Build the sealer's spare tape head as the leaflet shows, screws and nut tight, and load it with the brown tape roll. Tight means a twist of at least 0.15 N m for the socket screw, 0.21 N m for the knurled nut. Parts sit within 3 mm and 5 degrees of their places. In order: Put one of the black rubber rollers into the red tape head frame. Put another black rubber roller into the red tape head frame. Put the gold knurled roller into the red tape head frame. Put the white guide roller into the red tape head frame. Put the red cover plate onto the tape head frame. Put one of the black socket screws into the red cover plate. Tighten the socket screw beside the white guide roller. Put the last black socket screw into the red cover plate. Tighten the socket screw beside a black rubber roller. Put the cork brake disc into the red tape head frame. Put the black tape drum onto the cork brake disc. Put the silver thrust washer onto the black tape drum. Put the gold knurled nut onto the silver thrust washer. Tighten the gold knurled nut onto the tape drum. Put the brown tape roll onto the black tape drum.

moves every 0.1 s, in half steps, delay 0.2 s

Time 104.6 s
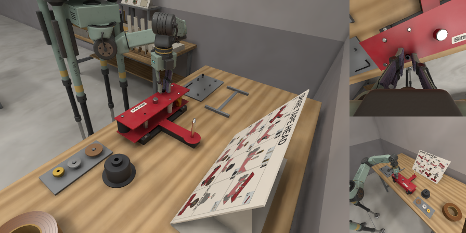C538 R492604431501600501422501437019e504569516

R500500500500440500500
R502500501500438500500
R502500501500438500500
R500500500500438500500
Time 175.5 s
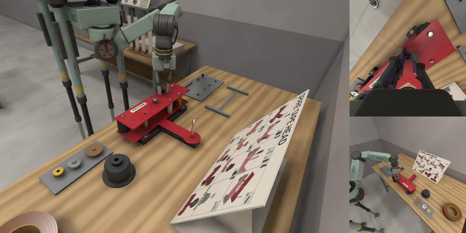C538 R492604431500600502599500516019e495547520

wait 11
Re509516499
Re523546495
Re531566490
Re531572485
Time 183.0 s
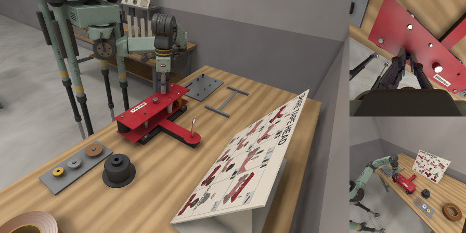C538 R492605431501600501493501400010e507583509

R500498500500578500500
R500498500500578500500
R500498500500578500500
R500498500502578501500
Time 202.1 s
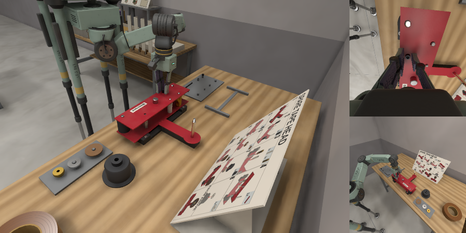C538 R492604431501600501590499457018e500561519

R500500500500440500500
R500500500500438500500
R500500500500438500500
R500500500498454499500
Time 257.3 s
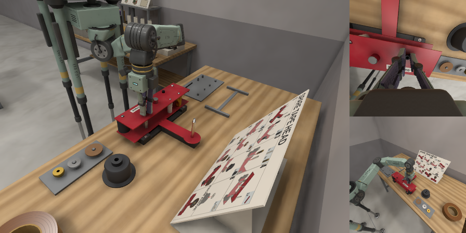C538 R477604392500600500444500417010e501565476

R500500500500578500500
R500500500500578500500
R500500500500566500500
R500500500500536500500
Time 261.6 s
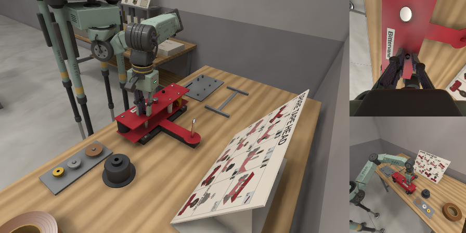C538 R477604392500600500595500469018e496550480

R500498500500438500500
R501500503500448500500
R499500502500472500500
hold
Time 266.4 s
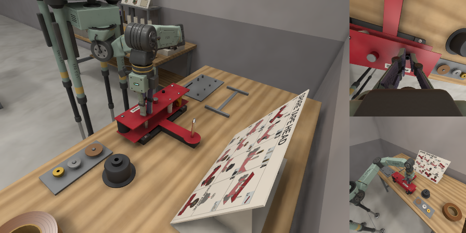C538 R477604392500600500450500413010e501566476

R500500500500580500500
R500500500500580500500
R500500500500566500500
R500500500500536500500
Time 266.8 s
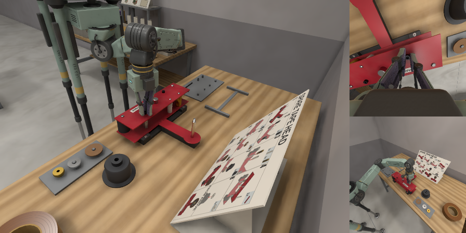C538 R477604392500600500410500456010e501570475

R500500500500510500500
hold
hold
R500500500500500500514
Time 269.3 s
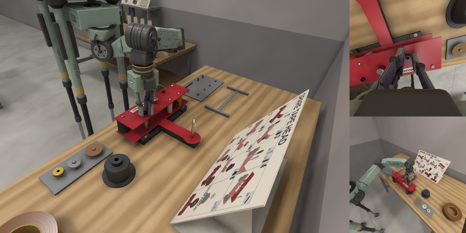C538 R477604392500600500425500433018e501568476

R500500500500438500500
R500500500500440500500
R500500500500438500500
R500500500500440500500
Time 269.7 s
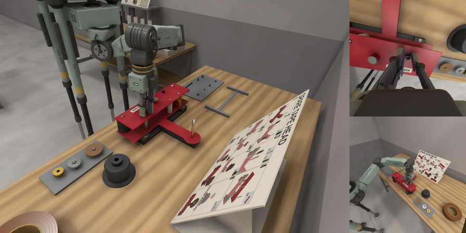C538 R477604392500600500464500407018e501565477

R500500500500440500500
R500500500500438500500
R500500500500438500500
R500498500500438500500
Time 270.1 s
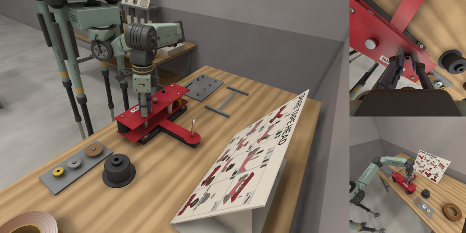C538 R477604392500600500509500400018e500562478

R500500500500438500500
R500500500500438500500
R500500500500440500500
R500500500500440500500
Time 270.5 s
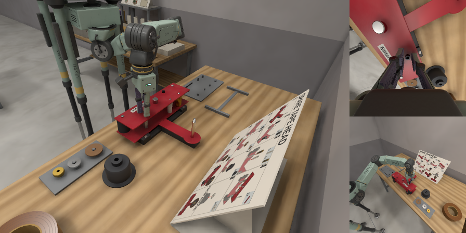C538 R477604392500600500558500418018e499557479

R500500500500440500500
R500498500500438500500
R500500500500438500500
R500500500500438500500
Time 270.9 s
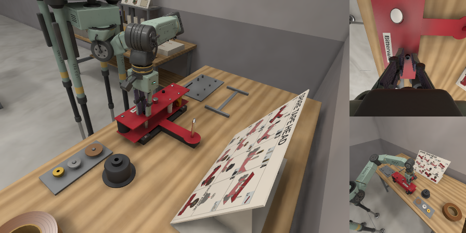C538 R477604392500600501588500453018e497553479

R500500500500438500500
R502500501500440500500
R500500500498440499500
R500500500500448500500
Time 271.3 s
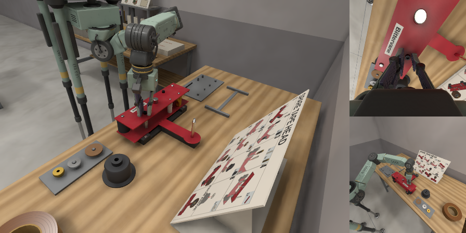C538 R477604392500600501600500492018e496550480

R500500500500474500500
hold
R500498500500500500500
hold
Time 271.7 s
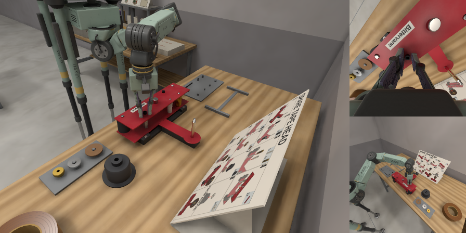C538 R477604392500600500598500521018e494547481

R500500500
hold
hold
R500500500500500500482
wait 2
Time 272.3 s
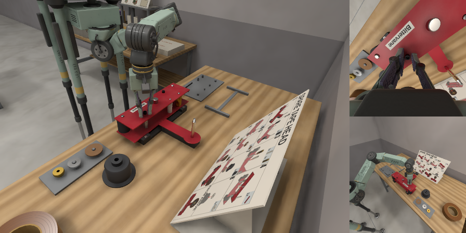C538 R477604392500600500598500521018e494547481

hold
hold
hold
hold
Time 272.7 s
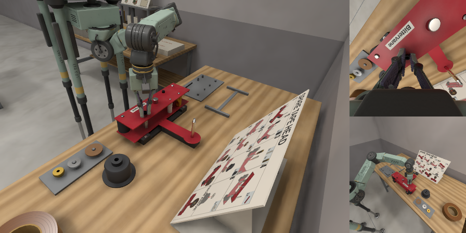C538 R477604392500600500598500521010e494547481

hold
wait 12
R500500500500512500500
R500500500500542500500
R498500499500568500500
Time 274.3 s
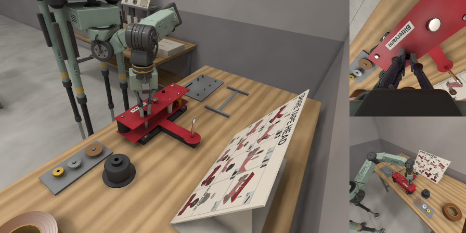C538 R477604392500600500598500518010e494547480

R498500499500578500500
R500500500500580500500
R500500500500578500500
R500500500500578500500
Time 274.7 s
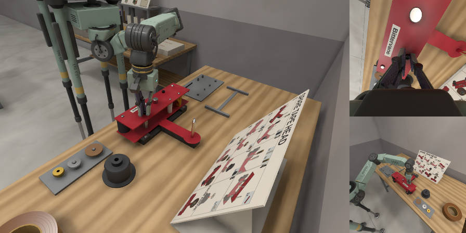C538 R477604392500600500596500471010e496551480

R500500500500580500500
R500500500500580500500
R500500500500578500500
R500500500500578500500
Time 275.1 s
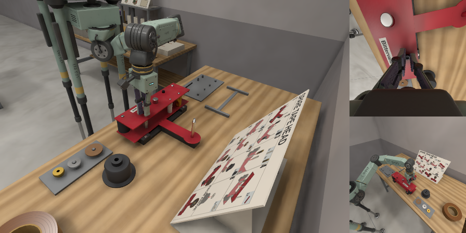C538 R477604392501600500556500417010e499558478

R500500500500578500500
R500500500500580500500
R500500500500580500500
R500500500500578500500
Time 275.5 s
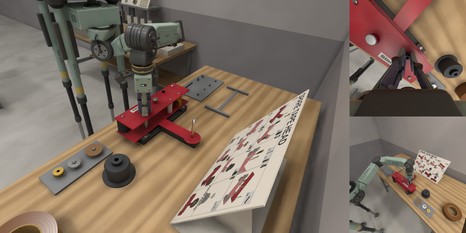C538 R477604392500600500500500400010e500562477

R500500500500578500500
R500500500500578500500
R500500500500580500500
R500500500500580500500
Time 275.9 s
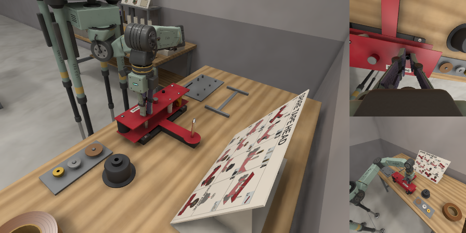C538 R477604392500600499444500417010e501567476

R502500501500580500500
R502500501500580500500
R500500500500568500500
R500500500500534500500
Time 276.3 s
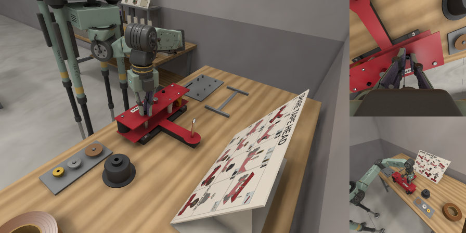C538 R477604392500600500407500464010e502570475

R500500500500510500500
hold
hold
R500500500500500500514
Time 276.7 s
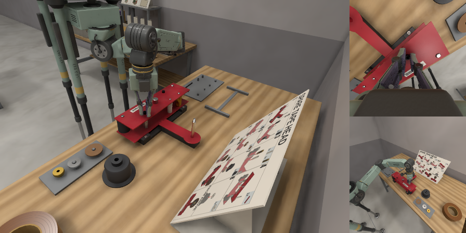C538 R477604392500600500402500479010e502571475

R500500500500500500508
hold
hold
hold
hold
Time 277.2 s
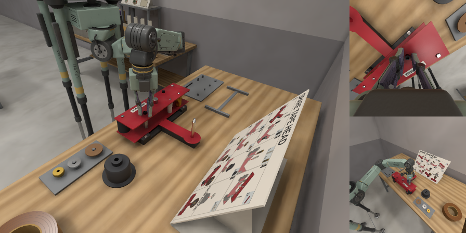C538 R477604392500600500402500479018e502571475

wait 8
R500500500500490500500
R500500500500466500500
R500500500500448500500
R500500500500440500500
R500500500500438500500
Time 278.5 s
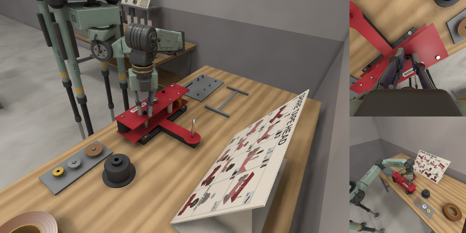C538 R477604392500600500407500463018e502570475

R502500501500438500500
R502500501500438500500
R500500500500438500500
R498500499500438500500
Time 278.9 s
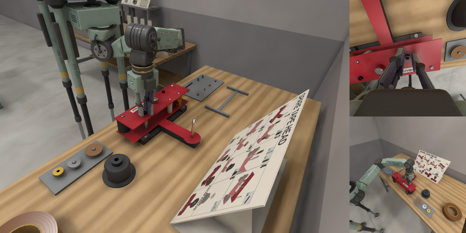C538 R477604392500600500434500425018e501567476

R500500500500440500500
R500500500500438500500
R500500500500438500500
R500500500500438500500
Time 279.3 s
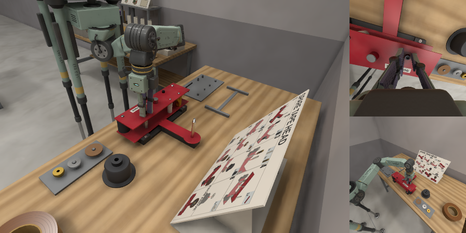C538 R477604392500600500474500403018e500564477

R502500501500440500500
R502500501500440500500
R500498500500438500500
R500498500500440500500
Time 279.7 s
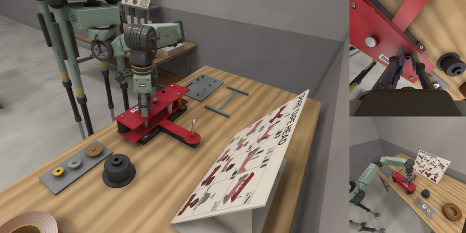C538 R477604392501600500515500401018e500561478

R500500500500440500500
R500500500500438500500
R500500500500438500500
R500500500500438500500
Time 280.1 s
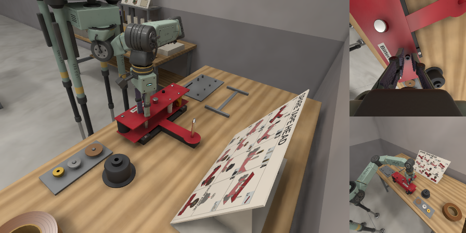C538 R477604392501600500562500422018e498557479

R500500500498440499500
R500500500500440500500
R499500502500440500500
R500500500500438500500
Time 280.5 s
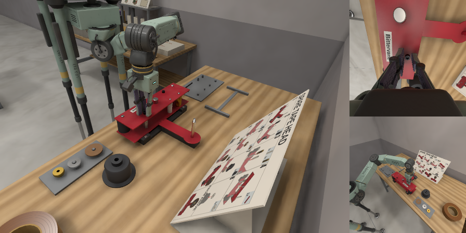C538 R477604392501600500591500458018e497553479

R500500500500438500500
R501500498500438500500
R500500500500450500500
R500498500500474500500
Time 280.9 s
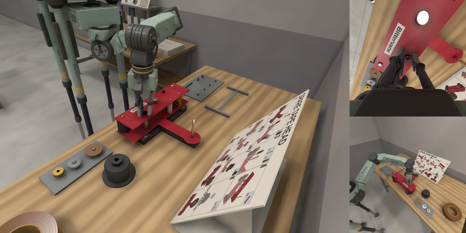C538 R477604392500600501600500504018e495549480

hold
R500500500
R500500500500500500500
hold
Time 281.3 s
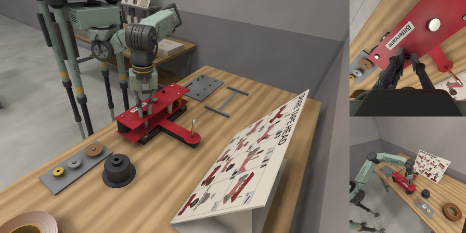C538 R477604392500600501598500521018e495547480

hold
hold
R500500500500500500482
hold
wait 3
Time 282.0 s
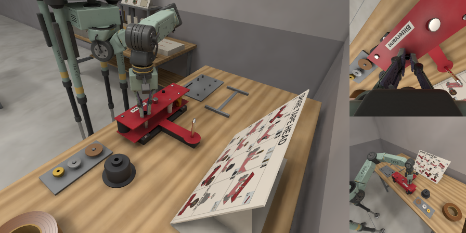C538 R477604392500600501598500521011e494547480

hold
hold
hold
hold
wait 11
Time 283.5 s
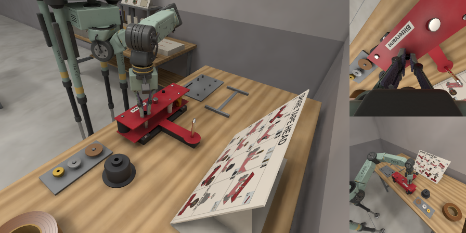C538 R477604392500600501598500521010e495547480

R500500500500512500500
R498500499500544500500
R500500500500568500500
R500500500500576500500
R500500500500580500500
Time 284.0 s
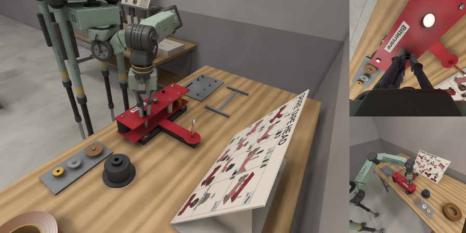C538 R477604392500600501600500500010e495549480

R498500499500580500500
R498500499500578500500
R500500500499578502500
R500500500499580502500
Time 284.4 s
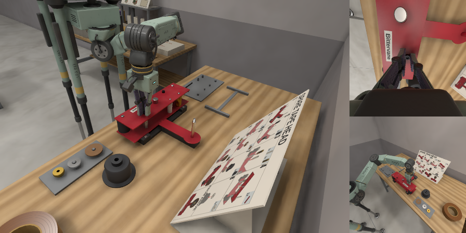C538 R477604392501600500583499444010e497554479

R499500502500580500500
R499500502500578500500
R500500500500578500500
R500500500500580500500
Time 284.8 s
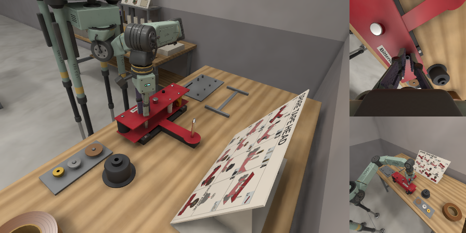C538 R477604392501600500536499407010e499559478

R500500500500578500500
R500500500500576500500
R499500502500578500500
R499500502500578500500
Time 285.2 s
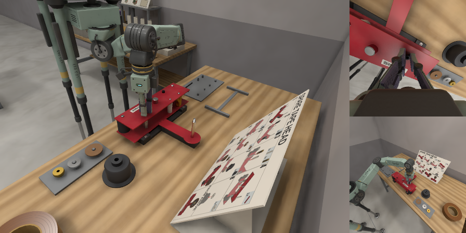C538 R477604392500600499470499405010e501565477

R500500500500578500500
R500500500500580500500
R500500500500578500500
R500500500500578500500
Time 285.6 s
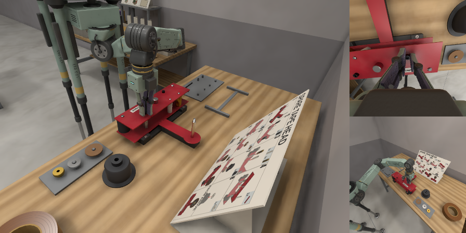C538 R477604392500600499427499432010e501568476

R500500500500566500500
R500500500500538500500
hold
hold
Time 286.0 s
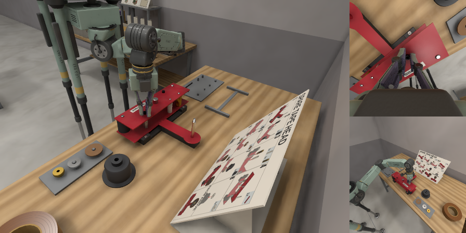C538 R477604392499600499403499477010e502571475

R500500500500500500515
R500500500500500500508
hold
hold
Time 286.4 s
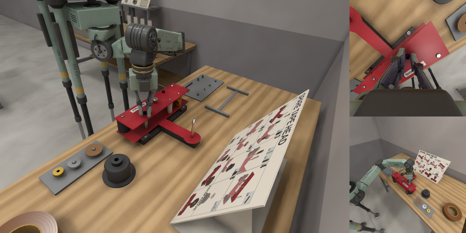C538 R477604392499600499402499479016e502571475

hold
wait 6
R500500500500490500500
R500500500500466500500
R500500500500446500500
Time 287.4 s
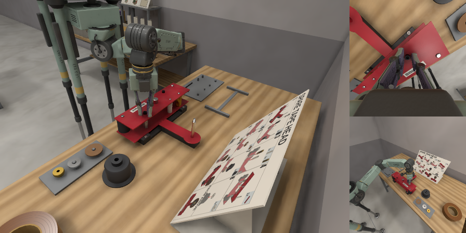C538 R477604392499600499402499478018e502571475

R500500500500440500500
R500500500500440500500
R502500501500440500500
R502500501500440500500
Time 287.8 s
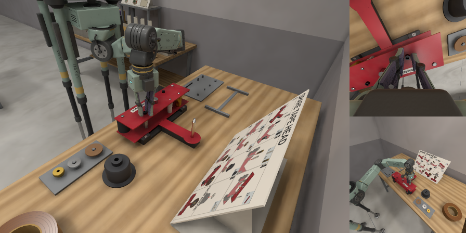C538 R477604392500600499422500437018e501569476

R500500500500438500500
R498500499500440500500
R500500500500438500500
R500500500500440500500
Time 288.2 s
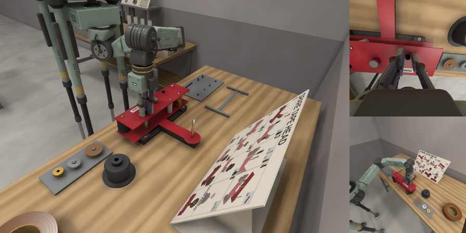C538 R477604392500600499458500409018e501566477

R500500500500440500500
R500500500500438500500
R502500501500438500500
R502500501500438500500
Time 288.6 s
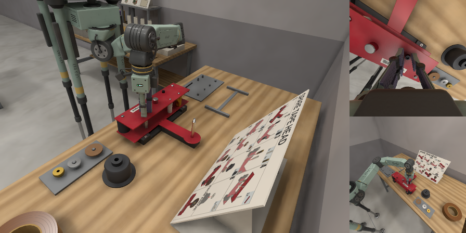C538 R477604392501600500497500400018e500563477

R500500500500440500500
R500500500500438500500
R500500500500438500500
R500500500500440500500
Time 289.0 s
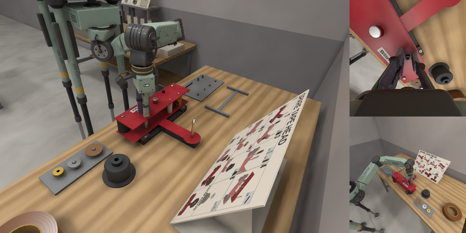C538 R477604392501600500543500410018e499560478

R498500499500440500500
R498500499500438500500
R500500500500438500500
R500500500500438500500
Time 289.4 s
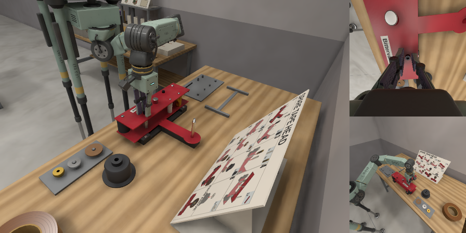C538 R477604392501600501578500438018e498556479

R500500500500440500500
R502500501500438500500
R500500500500438500500
R500500500500440500500
